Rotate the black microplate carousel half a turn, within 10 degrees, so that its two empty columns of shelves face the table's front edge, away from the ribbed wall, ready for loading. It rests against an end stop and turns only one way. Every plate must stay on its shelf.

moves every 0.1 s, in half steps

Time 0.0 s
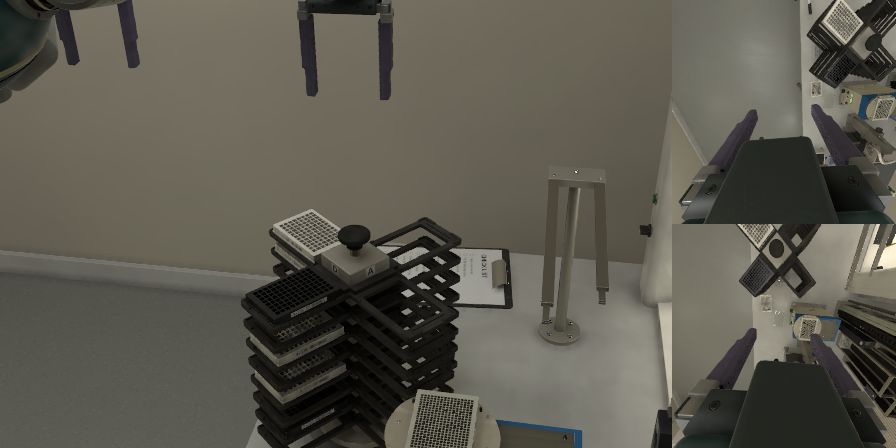C533 R498617504500600500597500477080e500549449 L413619545500600500597500477080e361574532

hold
R502500501
R510504503502506501500
R520508508508514502500
R535516515512522502500
R549524519516530503500
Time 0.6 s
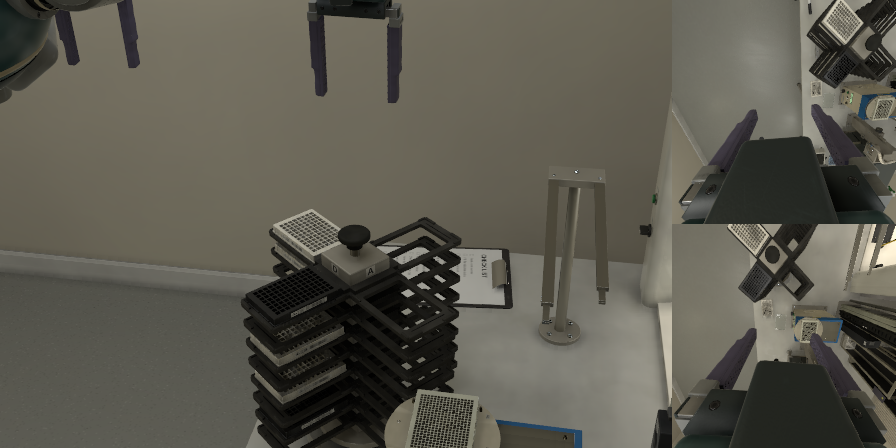C533 R501618506499600505595503470080e500552448 L413619545500600500597500477080e361574532

R559538520517538505500
R563552521519544508500e498562493 Le500500500
R563568521516548509500e495570503
R553582526514548510500e490582514
R539598531511546512500e485588529
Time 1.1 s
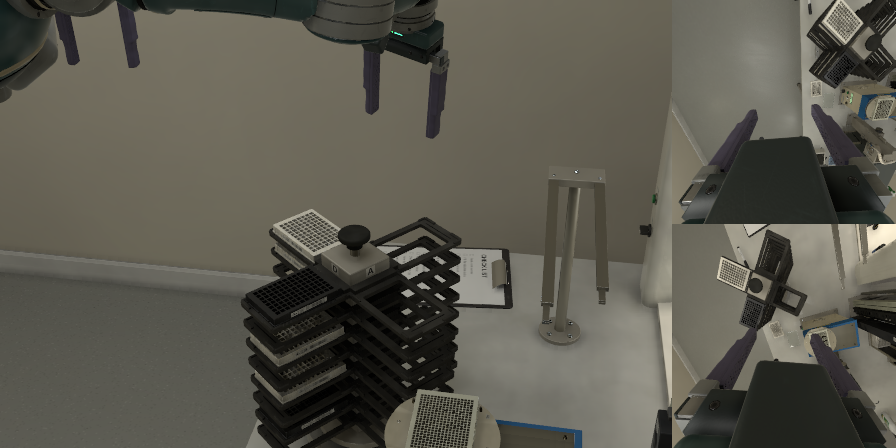C533 R516632511496598519578515439080e499568448 L413619545500600500597500477080e361574532

R520612537505542510500e478588546
R499618546502536509500e472582558
R476616558498528508500e463574573
R459606567494518505500e458560583
R446590576494510500500e453548592
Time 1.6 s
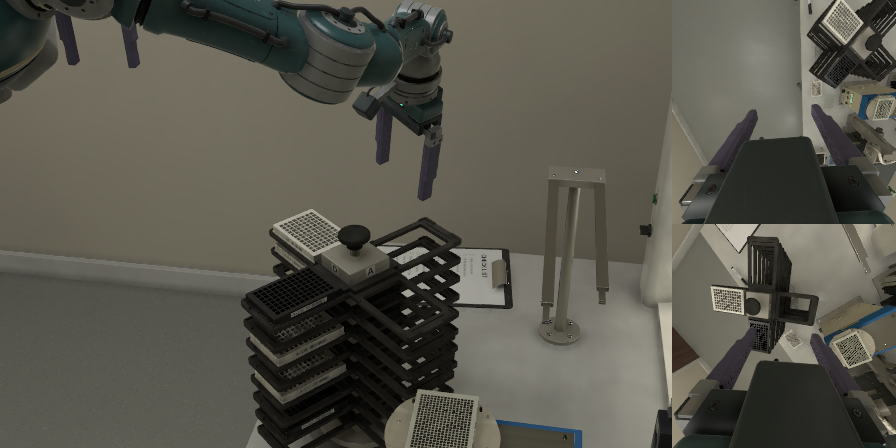C533 R514659522492598520557521421080e492587463 L413619545500600500597500477080e361574532

R443570579493504494500e451530594
R443550579493498489500e448516591
R450530577493494488500e449504587
R458514571494492484500
R469502562496492484500
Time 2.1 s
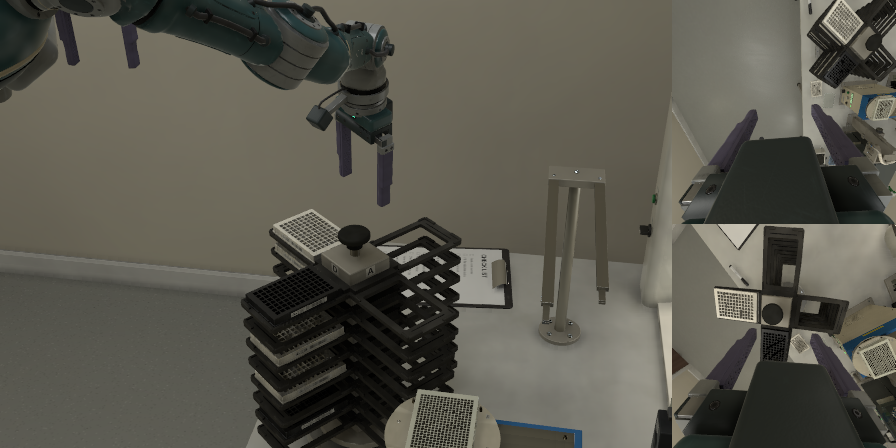C533 R501670541500599514560512421080e480591485 L413619545500600500597500477080e361574532

R476494551498492485500
R484490539500492487500
R490492526498494491500
R497496511499498496500
hold
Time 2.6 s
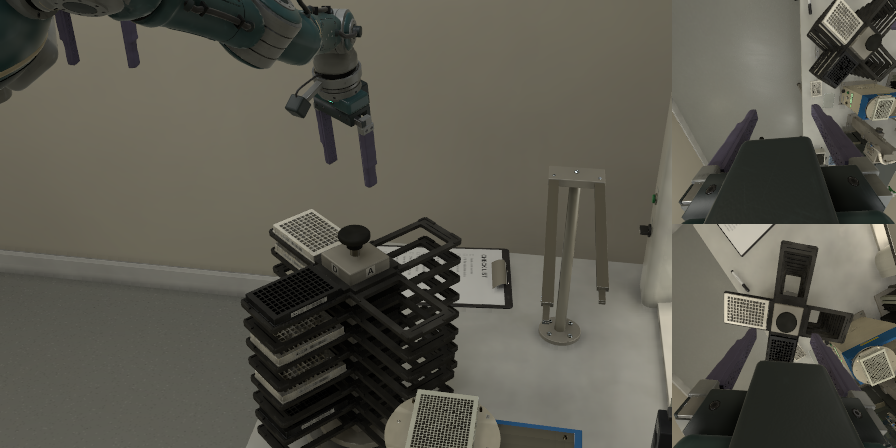C533 R498669549508599513565505424080e473589493 L413619545500600500597500477080e361574532

R500502500
hold
hold
L500502500
R500508500e502506499 L500508500e500508500
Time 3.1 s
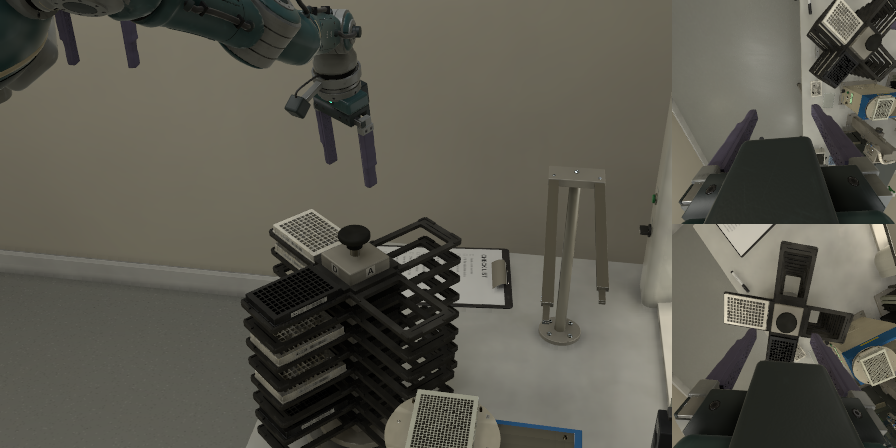C533 R498669549508599513564505424080e473589493 L413619545500600500597500477080e361574532

R500522500e502520499 L500522500e500522500
R500538500e502536501 L500538500e500538500
R500550500e494544505 L500550500e500548500
R500558500e486544512 L500558500e498552499
R499554502e488542511 L500554500e498550499
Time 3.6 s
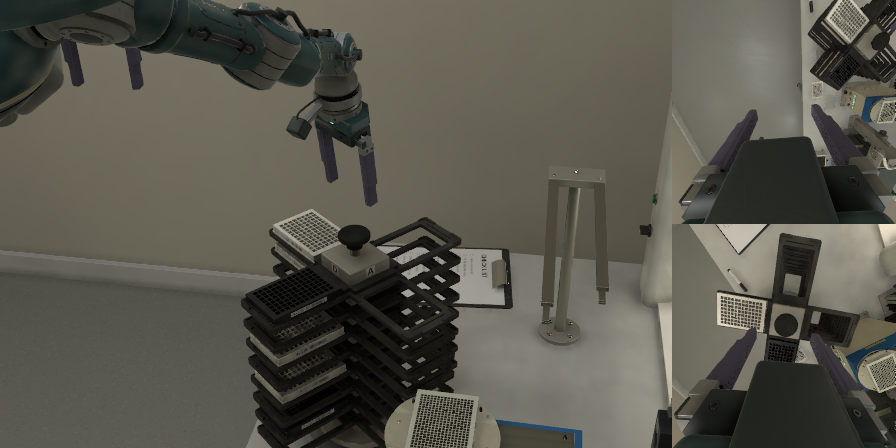C533 R497678549508599513564505424080e472597494 L413629545500600500597500477080e361583531

R501548502e497546503 L500548500e500548500
R502548501e502550499 L500548500e500550500
R501550498e501552498 L500550500e500550500
R500548500e501548498 L500548500e500548500
R498548499e500548500 L500548500e500548500
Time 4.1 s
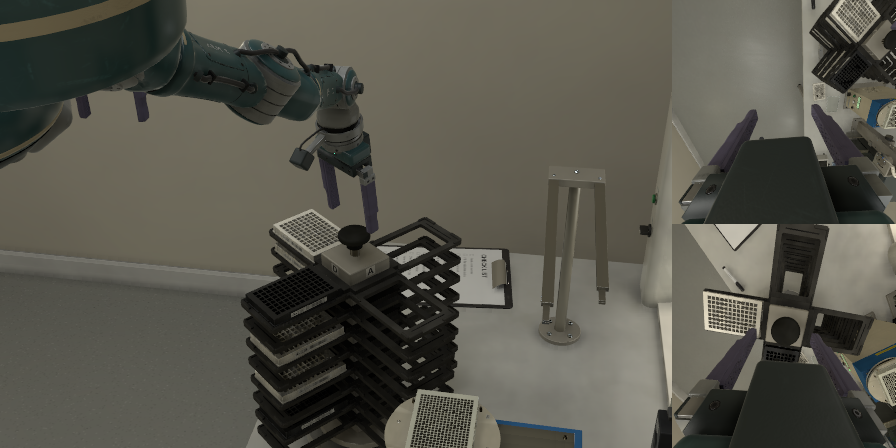C533 R498690549508599513564505424080e472608495 L413641545500600500597500477080e361595531

R500546500e500546500 L500546500e500546500
R500546500e500546500 L500544500e500546500
R500542500e506548495 L500540500e500544500
R502532501e514548488 L500532500e501538502
R502516501e512530489 Le501522502
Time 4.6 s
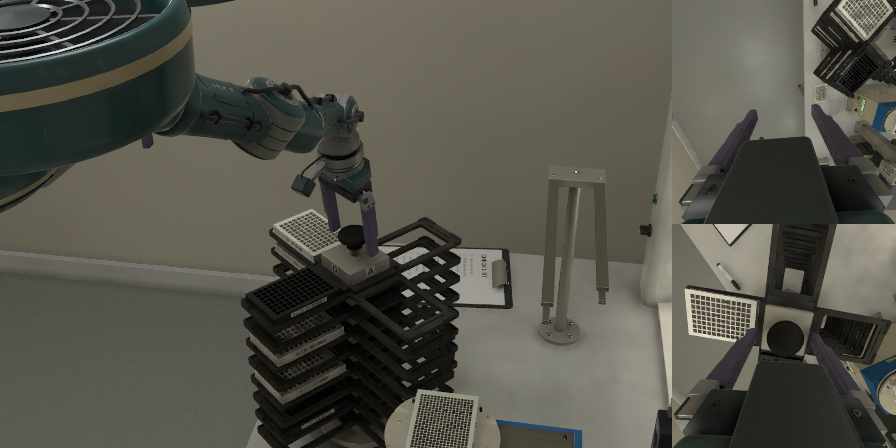C533 R497700549508599513564505424080e473620494 L413650545500600500597500477080e361606532

L500506500
hold
hold
R498502499
hold
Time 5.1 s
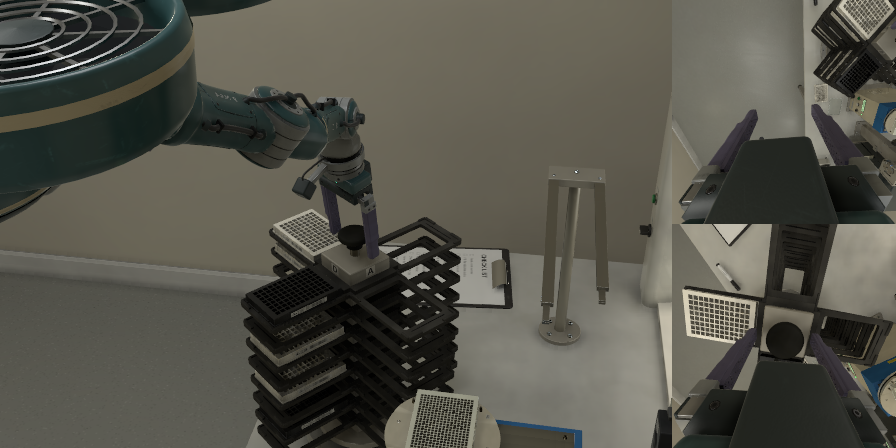C533 R498701549508599513564505424080e473621493 L413652545500600500597500477080e361607532

R500500500500500500488
R504498499
R504496499500500500460
R504498499500500500460
R501498498500500500460
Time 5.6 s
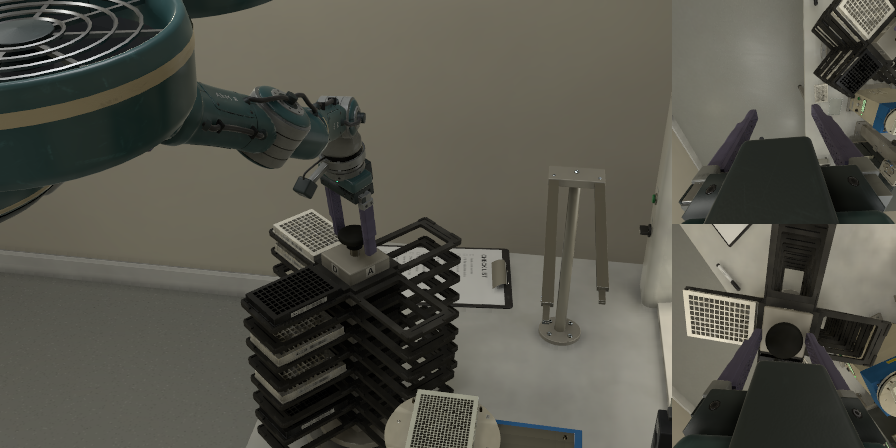C533 R498701549508599514564505424064e474621493 L413652545500600500597500477080e361607532

R500500500500500500460
R501500498500500500490
R501500498500500500490
R501500498500498500490
R501500498498494499500
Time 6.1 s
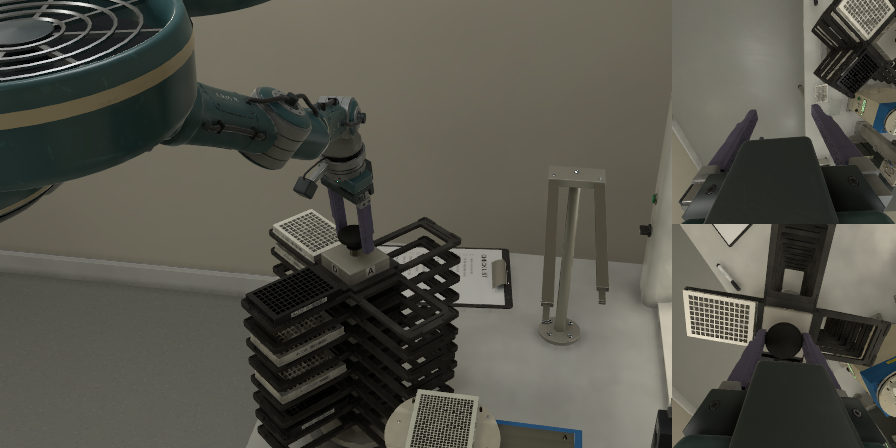C533 R498701549508599514565505424051e474621493 L413652545500600500597500477080e361607532

R501500498499484498500
R501500498497474495500
R501500498496462493500
R501500498492450491500
R501500498491442487500
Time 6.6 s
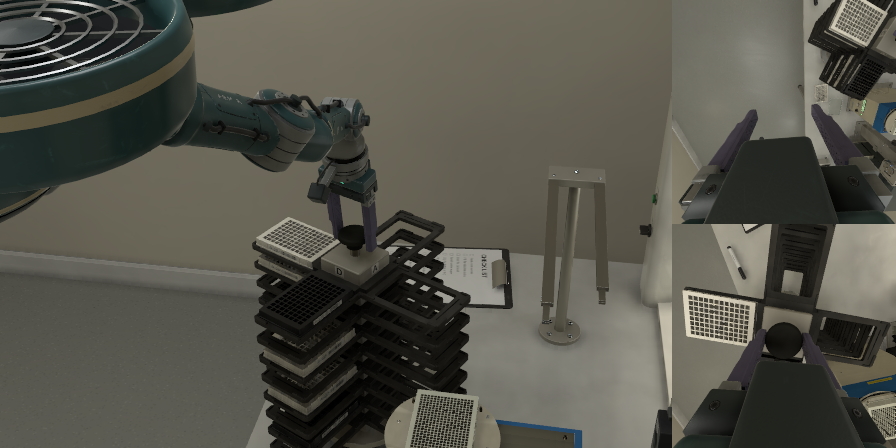C533 R498701549505599516584504447051e475622492 L413652545500600500597500477080e361607532

R501500498490432484500
R501500498489424482500
R501500498490414484500
R502500499491412483500
R502500499491408481500
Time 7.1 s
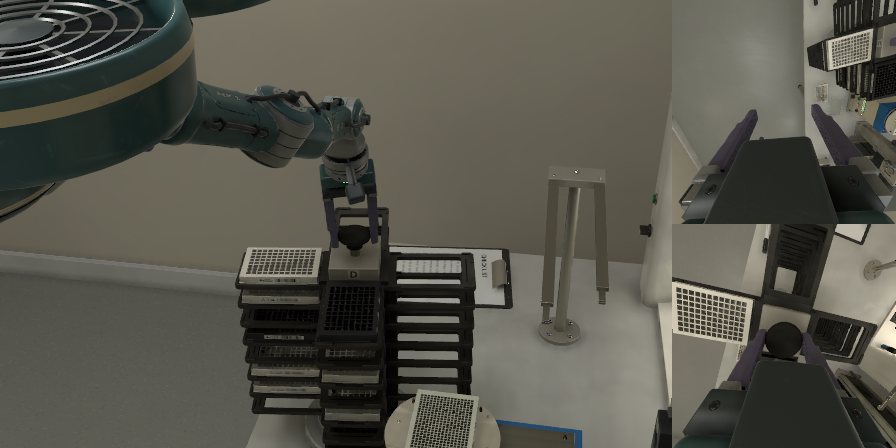C533 R498701549505599515599493512051e475621493 L413652545500600500597500477080e361607532

R502500499491408481500
R502500501491404481500
R502500501491406483500
R502500501493406483500
R502500501494408484500
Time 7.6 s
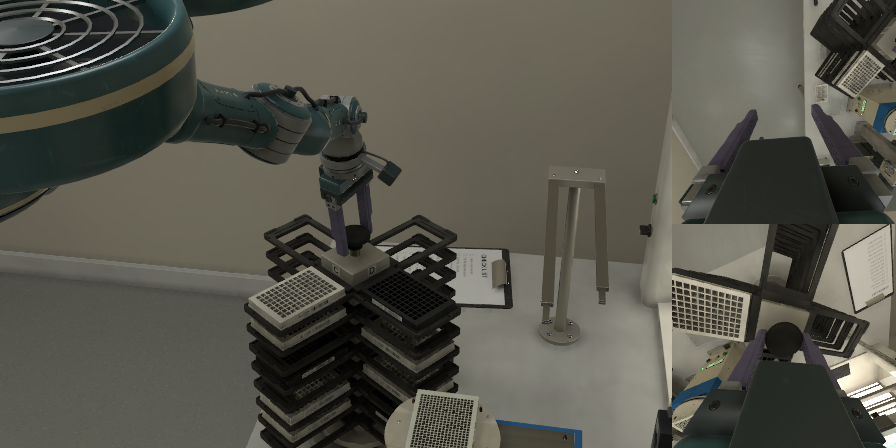C533 R498701549507599513558485580051e474620494 L413652545500600500597500477080e361607532

R502500501494408486500
R502500501494408486500
R502500501491410487500
R500500500491412487500
R500500500489418486500
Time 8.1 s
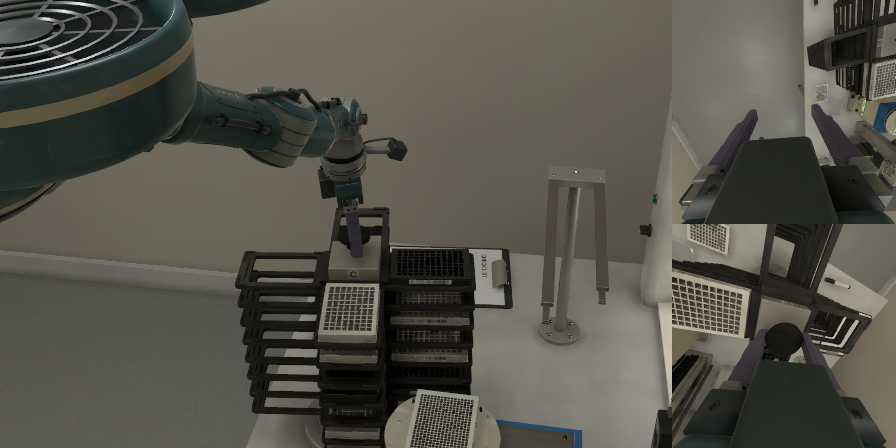C533 R498701549507599515483486598050e476620492 L413652545500600500597500477080e361607532

R500500500489422486500
R501500498489432486500
R501500498491440489500
R501498498491452489500
R501498498491462489500
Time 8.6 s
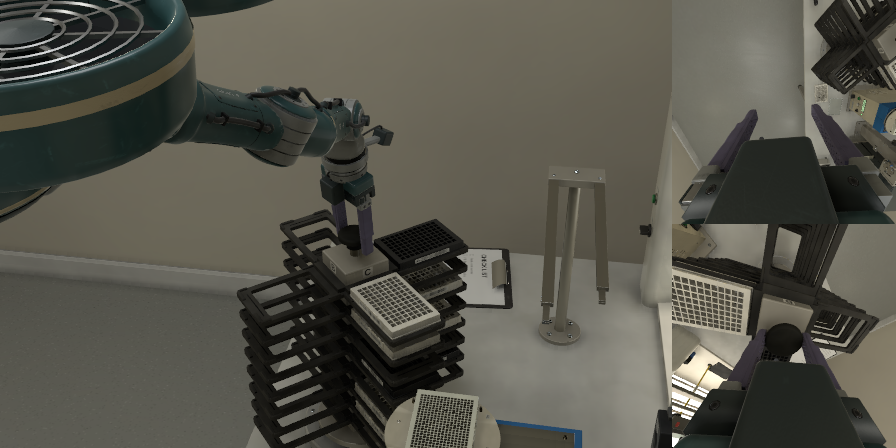C533 R498701549506599516435492576051e476620492 L413652545500600500597500477080e361607532

R501498498493474489500
R502500499493484494500
hold
R502500499495500494500
hold
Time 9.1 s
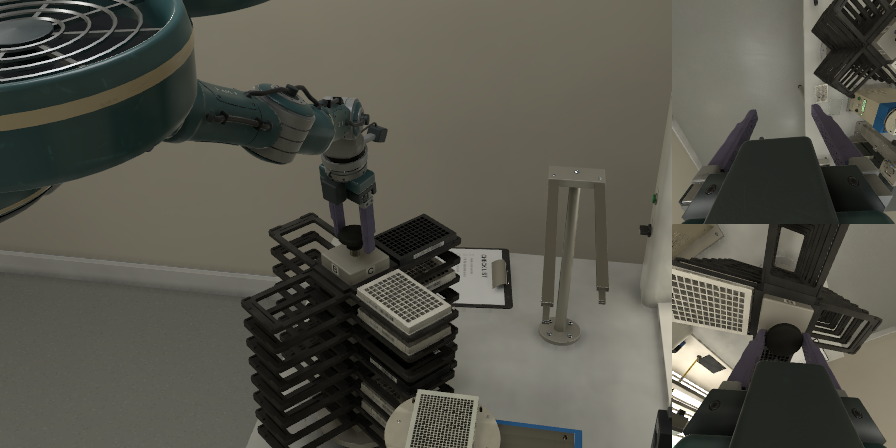C533 R498701549506599515428494569051e475620493 L413652545500600500597500477080e361607532

hold
R502500499497500495514
R502500499497500495513
hold
hold
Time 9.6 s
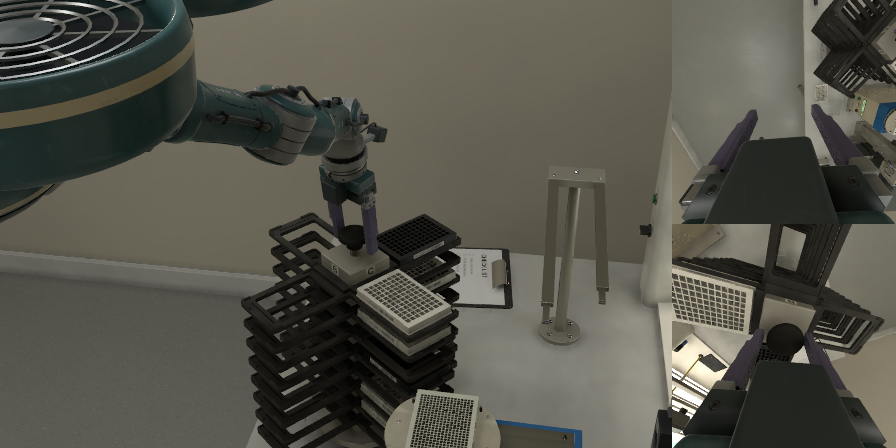C533 R498701549507599515428495569059e476620492 L413652545500600500597500477080e361607532

hold
hold
R498498501498500499516
R498492499
R498480499e521488487
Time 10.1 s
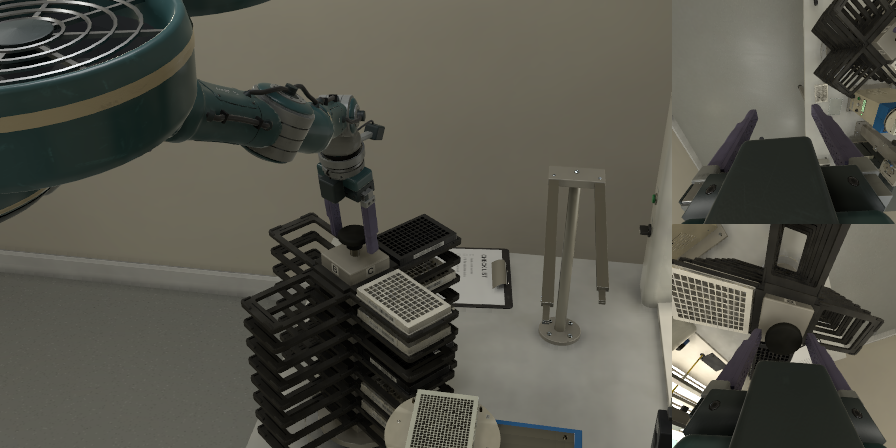C533 R498700549508599513428497569070e475620493 L413652545500600500597500477080e361607532

R500466494
R496452493
R493440488
R490434484
R486438477
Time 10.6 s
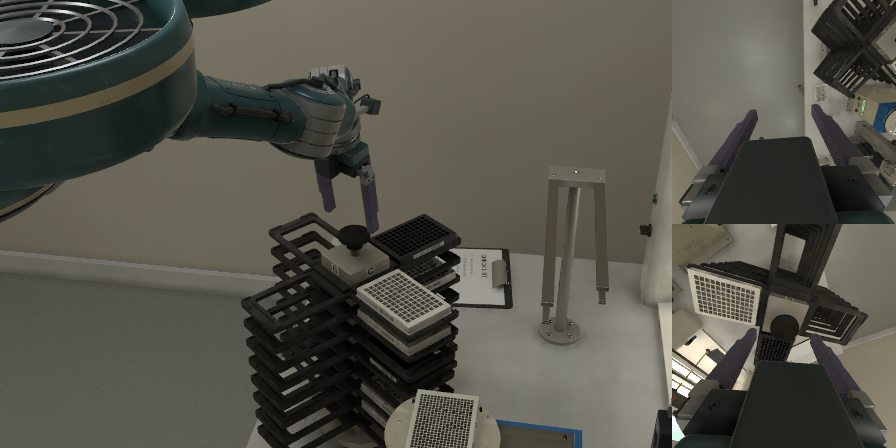C533 R497687546508599513428497569080e485615485 L413652545500600500597500477080e361607532

R481448471
R481460467
R481472465
R483482472
R487490479
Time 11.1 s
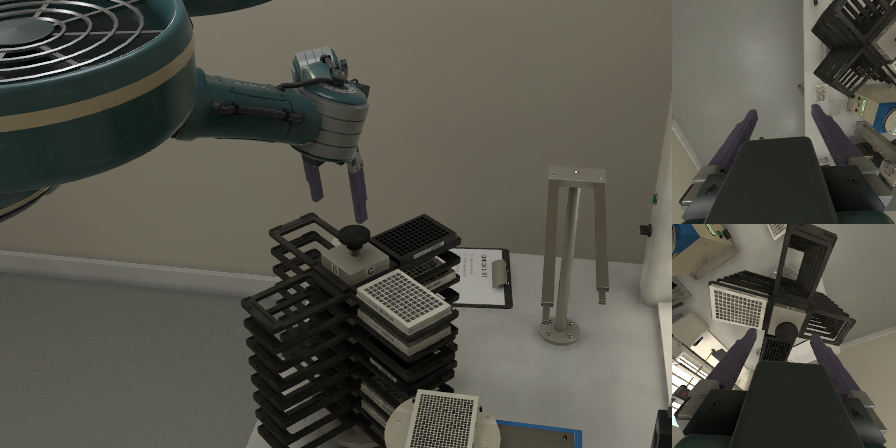C533 R492679539508599513428497569080e492612477 L413652545500600500597500477080e361607532

hold
hold
R500500500500500500500
hold
hold
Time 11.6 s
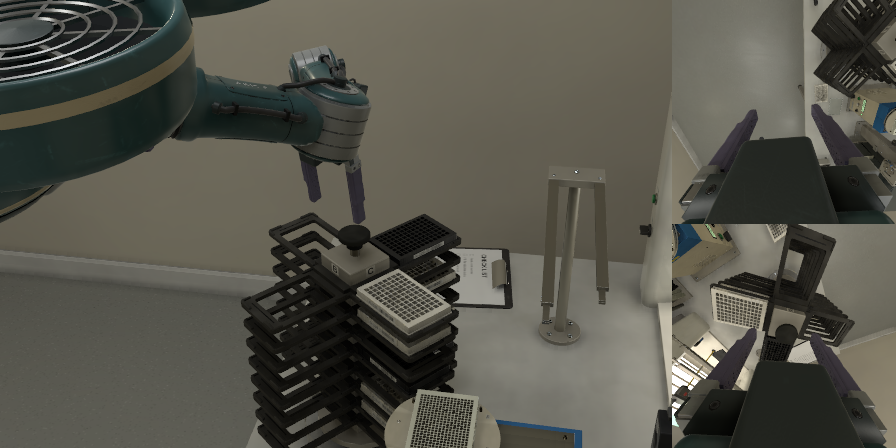C533 R492678538508599513428497569080e492611476 L413652545500600500597500477080e361607532

hold
hold
hold
hold
hold
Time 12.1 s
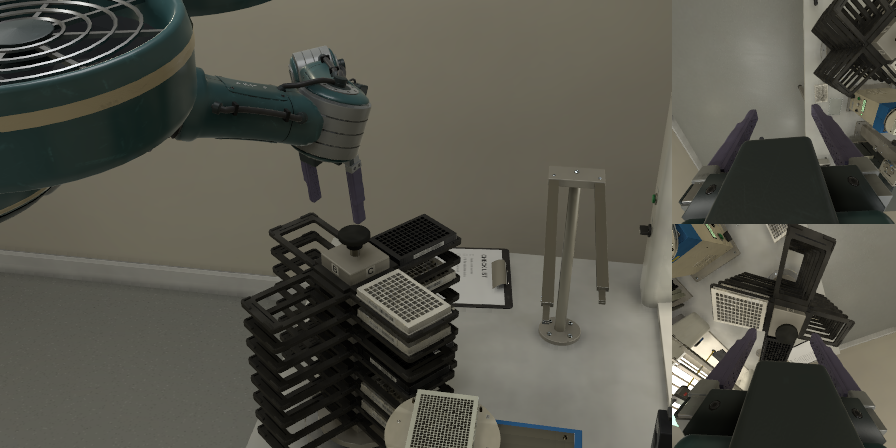C533 R492679538508599513428497569080e492611476 L413652545500600500597500477080e361607532

done
